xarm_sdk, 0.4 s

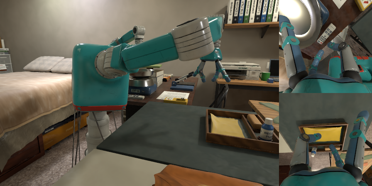R 418 -378 987, 1 0 -100, 100 3 1, 34, tips 0 -24 123, 90 0 114, 0 24 123, -95 0 110. L 336 248 1026, 0 0 -100, 73 -69 0, 18, tips 0 16 123, 94 0 110, 0 -16 123, -93 0 111. Base. Camera -96 -948 1095, 33 91 -23, 94 -34 0
right.set_servo_cartesian([417.8, -377.7, 987.2, 179.6, -0.2, 91.7])
right.set_gripper_position(229)
right.move_thumb(0.0, -23.6, 123.0)
right.move_index(90.1, 0.0, 113.8)
right.move_middle(0.0, 23.8, 123.2)
right.move_ring(-94.9, 0.0, 109.8)
left.set_servo_cartesian([336.3, 248.4, 1025.9, 179.9, 0.0, 46.5])
left.set_gripper_position(123)
left.move_thumb(0.0, 16.1, 123.1)
left.move_index(94.4, 0.0, 110.2)
left.move_middle(0.0, -15.6, 123.2)
left.move_ring(-93.5, 0.0, 111.0)
base.move(0.0, 0.0, 0.0)

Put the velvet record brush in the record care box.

right.set_servo_cartesian([390.4, -365.6, 989.4, 180.1, -0.5, 93.7])
right.set_gripper_position(226)
right.move_index(94.0, 0.0, 110.2)
right.move_middle(0.0, 23.8, 123.9)
right.move_ring(-96.9, 0.0, 107.8)
left.set_servo_cartesian([336.3, 248.1, 1025.8, 179.8, -0.1, 46.5])
left.set_gripper_position(130)
left.move_thumb(0.0, 16.3, 123.2)
left.move_index(96.9, 0.0, 107.8)
left.move_middle(0.0, -15.9, 123.3)
left.move_ring(-96.4, 0.0, 107.9)
